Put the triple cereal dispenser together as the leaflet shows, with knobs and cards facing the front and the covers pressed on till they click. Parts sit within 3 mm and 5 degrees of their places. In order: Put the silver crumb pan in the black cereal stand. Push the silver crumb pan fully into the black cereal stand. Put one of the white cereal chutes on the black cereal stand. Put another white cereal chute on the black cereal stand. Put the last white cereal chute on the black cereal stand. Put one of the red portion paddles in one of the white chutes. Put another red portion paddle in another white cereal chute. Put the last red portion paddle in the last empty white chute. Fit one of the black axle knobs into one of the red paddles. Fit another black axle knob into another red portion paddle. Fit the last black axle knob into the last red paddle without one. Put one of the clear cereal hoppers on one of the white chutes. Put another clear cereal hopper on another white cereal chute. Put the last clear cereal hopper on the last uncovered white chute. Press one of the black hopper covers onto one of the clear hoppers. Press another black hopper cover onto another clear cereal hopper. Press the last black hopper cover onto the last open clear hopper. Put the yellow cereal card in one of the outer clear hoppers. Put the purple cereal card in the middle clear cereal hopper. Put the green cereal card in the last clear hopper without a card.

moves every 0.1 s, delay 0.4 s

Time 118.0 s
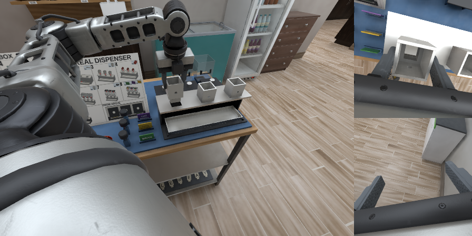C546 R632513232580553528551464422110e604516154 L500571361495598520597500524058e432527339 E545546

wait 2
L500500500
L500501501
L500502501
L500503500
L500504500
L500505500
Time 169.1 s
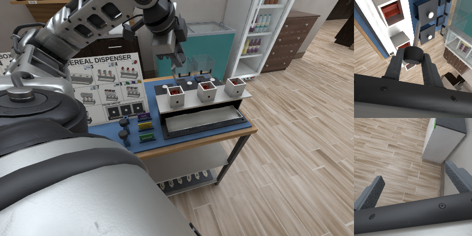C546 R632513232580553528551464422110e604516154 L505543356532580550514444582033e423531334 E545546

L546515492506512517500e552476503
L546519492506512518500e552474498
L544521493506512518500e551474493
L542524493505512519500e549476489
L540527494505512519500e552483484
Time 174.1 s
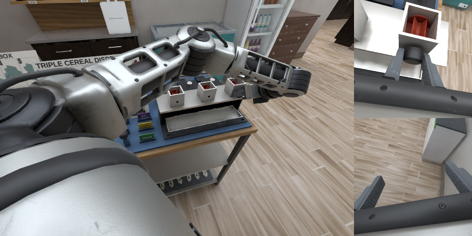C546 R632513232580553528551464422110e604516154 L568585367480567571597501526033e510528329 E545546

hold
L500500500500500500517
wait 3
L500499499
L501497496
L503492491e501493498
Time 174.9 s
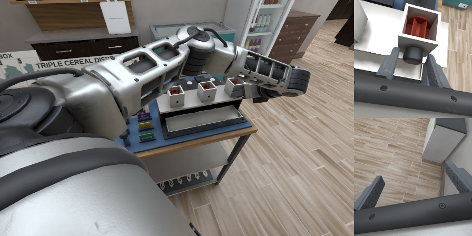C546 R632513232580553528551464422110e604516154 L568585368480567571597501525050e510528330 E545546

L505486485499502498500e500489500
L506479482498504495500e493483504
L507473482495507492500
L508467485492511488500
L507462491489514484500
L506461498487515483500
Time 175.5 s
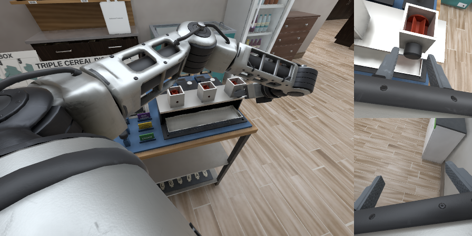C546 R632513232580553528551464422110e604516154 L569582365481567571597501525050e510525329 E545546

L504464504487514484500
L502472506490511487500
L502481504493508491500
L501490502496504495500
L501496501
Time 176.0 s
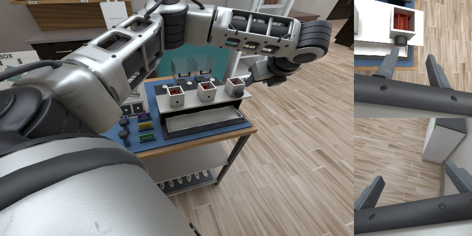C546 R632513232580553528551464422110e604516154 L573565357510578562598481507050e494515338 E545546

hold
hold
L500500500500500500500
B501500504
B501500514
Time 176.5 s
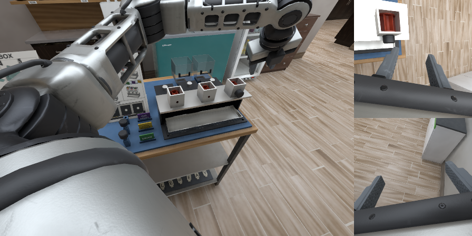C546 R632513232580553528551464422110e604516154 L574553359533582546593464496050e484515341 E545546

B500500527
L498501501 B499500541
R499500501 B500500553
L498500501 B500500562
R500500502 B500500568
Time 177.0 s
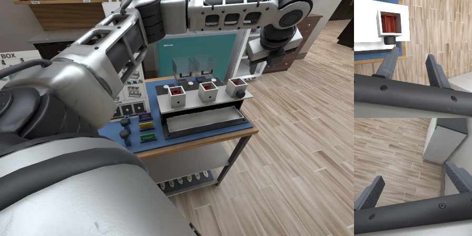C546 R632513232580553528551464422110e604516154 L574553359533582546593464496050e484515341 E545546

B500500571
B500500570
L500500500 B500500566
B500500560
B500500551
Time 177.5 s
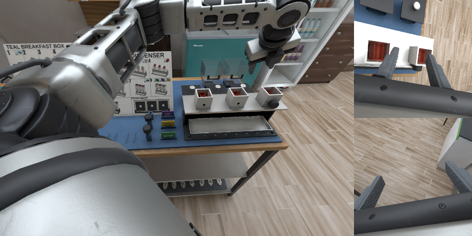C546 R632513232580553528551464422110e604516154 L574553359533582546593464496050e484515341 E545546

B500500539
L501500499 B500500526
R501500498 L502500499 B500500512
L502500499
hold
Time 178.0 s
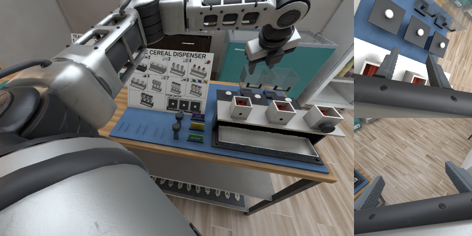C546 R632513232580553528551464422110e605515156 L574553359533582546593464496050e482515341 E545546

hold
hold
L494502502499497501500
L487505502497492501500
L477511502495486501500
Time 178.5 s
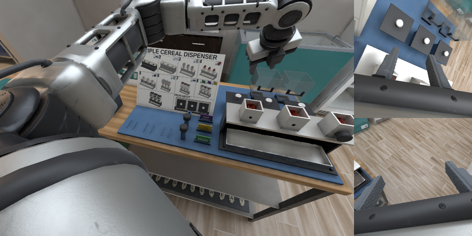C546 R632513232580553528551464422110e604516154 L574553359533582546593464496050e484515341 E545546

L468516500494481501500
L460522497492477500500
L456525492491474498500
L455526488491472495500
L455526485491471492500e468510504
